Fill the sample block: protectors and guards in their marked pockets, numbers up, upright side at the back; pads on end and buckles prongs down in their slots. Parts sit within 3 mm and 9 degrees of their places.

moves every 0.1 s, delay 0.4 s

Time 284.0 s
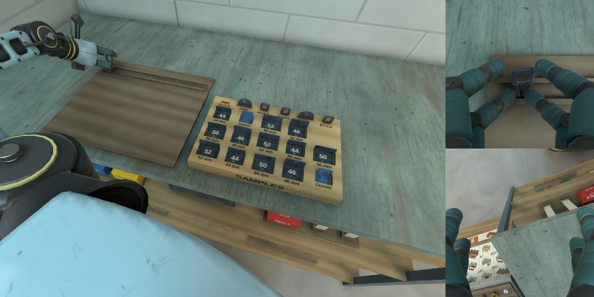C556 R616568236500600499419501558112t519434631i519566631m481566631r481434631e609546167 L404602408520569569596500472029t519523631i519477631m481490630r481511629e390546296 E536556

L512467495e498497495
L526468490497499500500e498495494
L539472485496499500500
L551482479494499499500
L559490476493499499500
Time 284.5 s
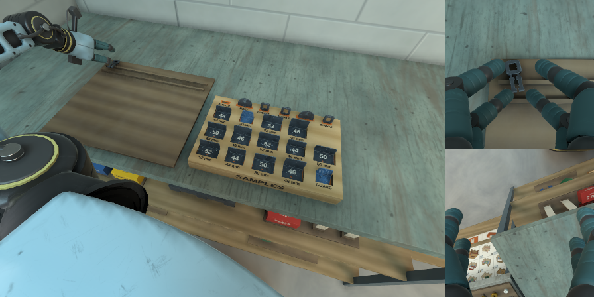C556 R616568236500600499419501558112t519434631i519566631m481566631r481434631e609546167 L406593407520570568596499472029t519523631i519477631m481485631r481515631e390544295 E536556

L564495473492499499500
L566498472492499499500
L567499472492500499500e504502512
L567499472492500499500
L567499472492499499500
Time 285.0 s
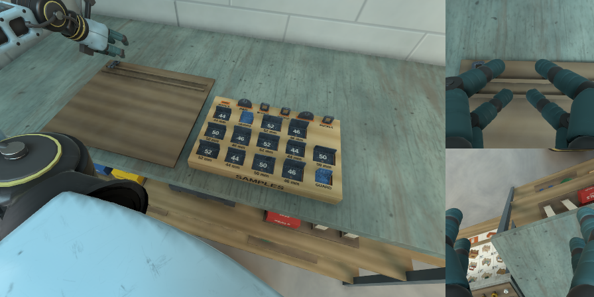C556 R616569236500600499419501558112t519434631i519566631m481566631r481434631e609546167 L425588400519575563597497474029t519523631i519477631m481485631r481515631e390541293 E536556

L566499472493499499500
L566499472492499499500
L566499472492499498500
L566499472492499498500
L566499472492499499500
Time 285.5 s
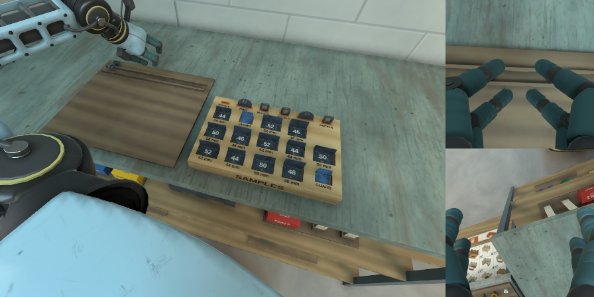C556 R616569236500600499419501558112t519434631i519566631m481566631r481434631e609546167 L452588389519581555597494476029t519523631i519477631m481485631r481515631e393542300 E536556

L566499472492500499500
L566500472492500499500
L562502473493499499500
L556506476494499499500
L544514481495499499500
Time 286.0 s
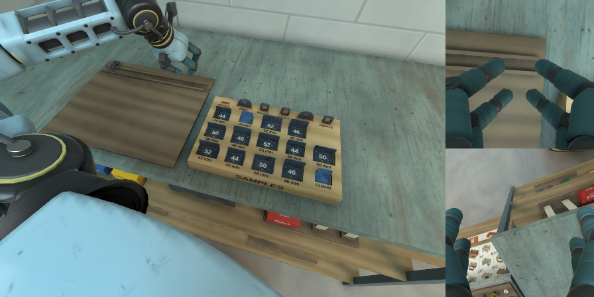C556 R616569235500600499419501558112t519434631i519566631m481566631r481434631e609546166 L481588377520587545597489479029t519523631i519477631m481485631r481515631e402547315 E536556

L530520486
L517521491498500499500
L508517495
hold
L500505499
